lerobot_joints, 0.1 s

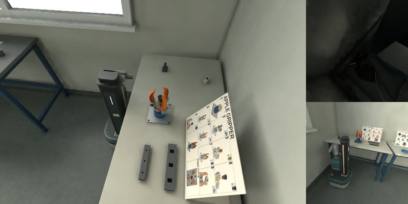R joints 15 50 3 48 24 -68 149, 423 -708 37, 59 -29 -76, -81 -30 -51, 0, tips 33 78 95, 29 110 121, 5 40 64, -10 38 59, -22 38 54. Torso joints 15. Base. Camera -793 -380 1653, 60 9 -79, 14 -99 -1
{"j1.pos": 15.3, "j2.pos": 49.5, "j3.pos": 3.3, "j4.pos": 48.4, "j5.pos": 24.3, "j6.pos": -67.8, "j7.pos": 149.5, "grip.pos": 0, "thumb_x.pos": 33.3, "thumb_y.pos": 77.6, "thumb_z.pos": 94.9, "index_x.pos": 29.0, "index_y.pos": 110.2, "index_z.pos": 120.7, "middle_x.pos": 5.3, "middle_y.pos": 40.0, "middle_z.pos": 64.3, "ring_x.pos": -9.9, "ring_y.pos": 37.8, "ring_z.pos": 58.9, "little_x.pos": -22.0, "little_y.pos": 37.9, "little_z.pos": 54.3, "t1.pos": 14.7, "forward.pos": 0.0, "left.pos": 0.0, "turn_left.pos": 0.0}

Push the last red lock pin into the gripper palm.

{"j1.pos": 14.8, "j2.pos": 49.4, "j3.pos": 3.6, "j4.pos": 49.3, "j5.pos": 24.9, "j6.pos": -67.9, "j7.pos": 148.8, "grip.pos": 0, "thumb_x.pos": 33.2, "thumb_y.pos": 77.5, "thumb_z.pos": 94.9, "index_x.pos": 28.7, "index_y.pos": 110.2, "index_z.pos": 121.3, "middle_x.pos": 5.3, "middle_y.pos": 40.0, "middle_z.pos": 64.2, "ring_x.pos": -9.9, "ring_y.pos": 37.7, "ring_z.pos": 59.2, "little_x.pos": -21.8, "little_y.pos": 37.9, "little_z.pos": 54.3, "t1.pos": 14.7, "forward.pos": 0.0, "left.pos": 0.0, "turn_left.pos": 0.0}
